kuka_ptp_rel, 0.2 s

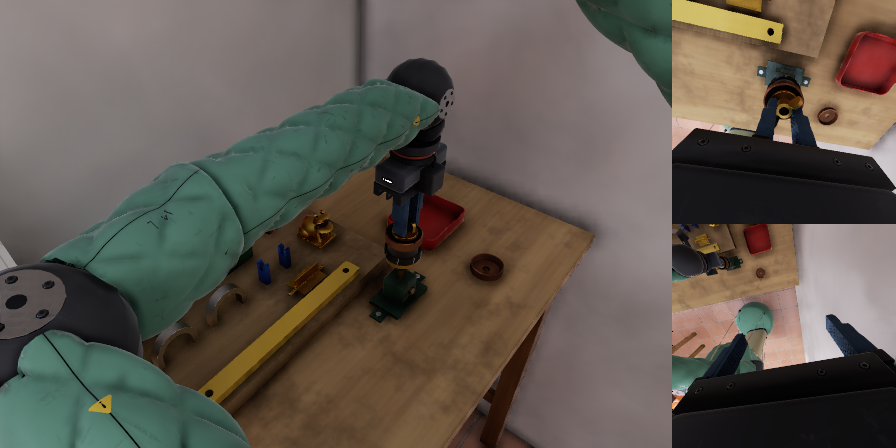R joints 127 -19 69 95 48 115 88, 504 -542 680, 0 0 -100, 0 -100 0, 110. L joints 98 4 -93 94 -83 87 -92, 659 -259 167, 0 0 -100, -3 -100 0, 20. Torso joints 584. Camera 352 269 668, 50 -59 -64, -77 -64 -2

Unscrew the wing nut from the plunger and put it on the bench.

L: PTP_REL {A1 0.51, A2 0.04, A3 0.53, A4 -0.08, A5 0.55, A6 0.54, A7 -0.08}
L: GRIP(0.0)
